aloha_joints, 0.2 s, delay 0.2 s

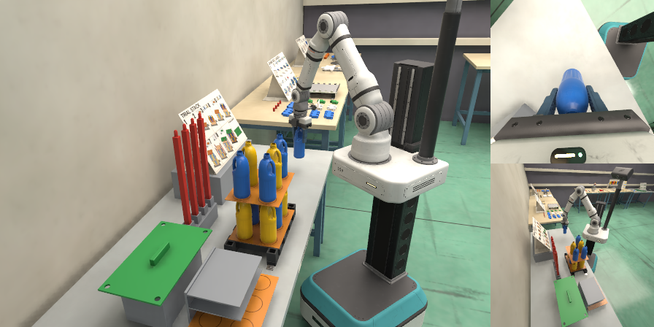R joints 90 33 123 -1 24 -98, 56 -438 171, 0 -1 -100, -14 99 -1, 53. Torso joints 549. Base. Camera 1151 886 868, -45 -78 -43, -85 52 -5
[1.578, 0.571, 2.140, -0.011, 0.424, -1.707, 0.49, 0.549, 0.000, 0.000, 0.000]

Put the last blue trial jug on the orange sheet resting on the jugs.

[1.460, 0.404, 2.210, -0.002, 0.529, -1.436, 0.44, 0.549, 0.000, 0.000, 0.000]
